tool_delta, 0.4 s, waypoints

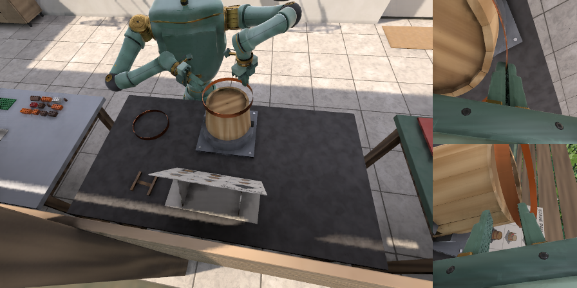R -116 679 740, 78 28 -56, 18 -96 -23, 36. L 91 667 736, 9 99 7, 75 -11 66, 2. Base. Camera 943, -5 85 53, 100 6 0

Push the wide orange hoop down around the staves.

R507492499497504490500 L501499502501500500498 B500500500
